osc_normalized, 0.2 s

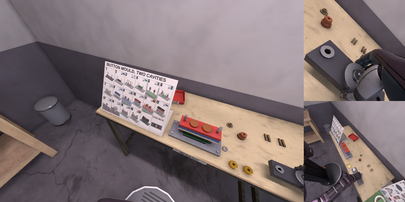R 421 -434 62, 0 0 -100, 100 1 0, 52, tips 14 10 105, 17 75 107, 3 74 105, -10 73 102, -23 73 92. Base. Camera 124 30 557, 63 30 -72, 43 -90 0

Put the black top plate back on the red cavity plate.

[0.012, 0.075, 0.135, 0.000, 0.000, 0.000, 0.08, -0.007, 0.000, 0.000, 0.000, 0.000, 0.000, 0.000, 0.000, 0.000, 0.000, 0.000, 0.000, 0.000, 0.000, 0.000, 0.000, 0.000, 0.000]
